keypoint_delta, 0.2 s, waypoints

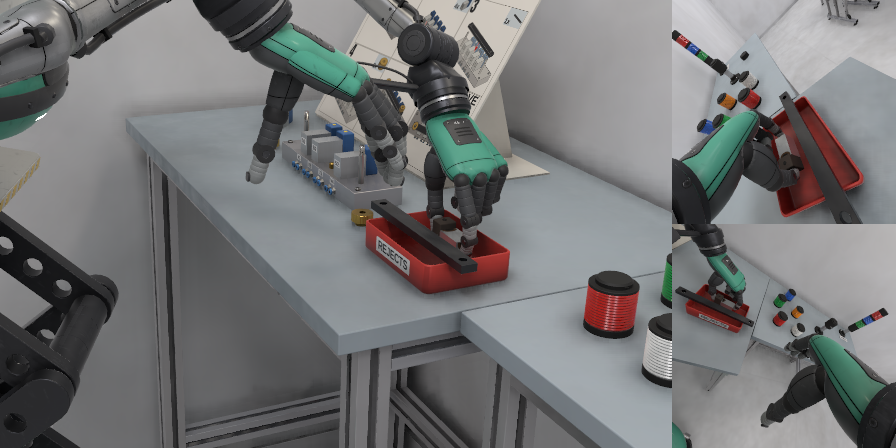R -5 280 851, 0 100 0, 98 0 18, 96, tips 15 -12 123, 21 106 124, 4 106 125, -13 107 122, -28 104 102. L 144 435 1086, 0 100 0, -42 0 91, 33, tips 15 -14 124, 15 -80 125, 6 -45 63, -10 -42 56, -22 -42 51. Camera 466, 1 36 93, 100 -2 0

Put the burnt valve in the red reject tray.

R500500500 L500501500498500504502500496t500501500i500499500m500500500r500500500l501501501
